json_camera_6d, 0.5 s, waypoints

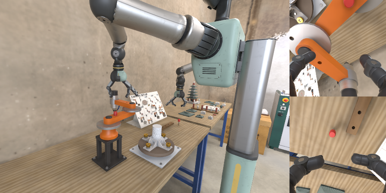R 303 90 1241, -3 98 19, -95 -9 29, 39, tips 0 -29 129, 23 102 129, 0 28 131, -23 103 129. L -151 -9 807, -4 94 33, -99 -1 -10, 72, tips 0 46 145, 23 -102 129, 0 -44 147, -23 -103 129. Base. Camera 496, 4 -98 -19
{"right": {"position": [0.303, 0.090, 1.241], "rotation": [-0.304, 0.173, -0.937, -0.952, -0.091, 0.292], "gripper": 0.039, "thumb": [0.000, -0.029, 0.129], "index": [0.023, 0.102, 0.129], "middle": [0.000, 0.028, 0.131], "ring": [-0.023, 0.103, 0.129]}, "left": {"position": [-0.151, -0.009, 0.807], "rotation": [0.094, 0.337, -0.937, -0.995, -0.006, -0.102], "gripper": 0.072, "thumb": [0.000, 0.046, 0.145], "index": [0.023, -0.102, 0.129], "middle": [0.000, -0.044, 0.147], "ring": [-0.023, -0.103, 0.129]}, "base": [0.000, 0.000, 0.000]}

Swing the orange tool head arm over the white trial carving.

{"right": {"position": [0.303, 0.090, 1.241], "rotation": [-0.304, 0.173, -0.937, -0.952, -0.092, 0.292], "gripper": 0.039, "thumb": [0.000, -0.030, 0.129], "index": [0.023, 0.102, 0.130], "middle": [0.000, 0.028, 0.131], "ring": [-0.023, 0.103, 0.129]}, "left": {"position": [-0.143, -0.027, 0.891], "rotation": [0.646, 0.205, -0.735, -0.761, 0.096, -0.641], "gripper": 0.073, "thumb": [0.000, 0.046, 0.145], "index": [0.023, -0.102, 0.129], "middle": [0.000, -0.044, 0.147], "ring": [-0.023, -0.102, 0.129]}, "base": [0.000, 0.000, 0.000]}
